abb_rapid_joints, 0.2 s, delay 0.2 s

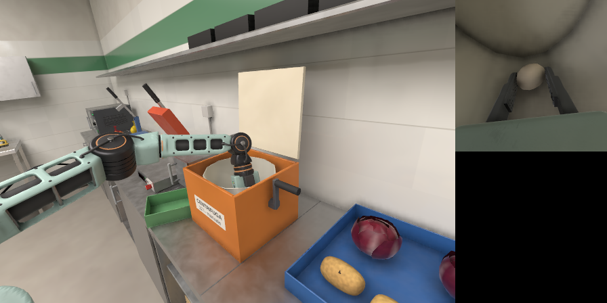R joints -25 81 -70 50 51 80 91, 747 -38 110, -10 -31 -95, 94 -34 1, 43. Torso joints 259. Camera 324 -502 562, 56 75 -35, 78 -62 -10
MoveAbsJ [-24.9,81.1,-70.1,50.0,51.1,80.2,91.3], vmax, fine, tool0;
g_MoveTo 42.9;
Set_torso [258.8];

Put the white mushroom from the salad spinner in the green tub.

MoveAbsJ [-25.2,70.1,-68.6,53.6,54.3,82.1,87.2], vmax, fine, tool0;
g_MoveTo 33.2;
Set_torso [255.0];
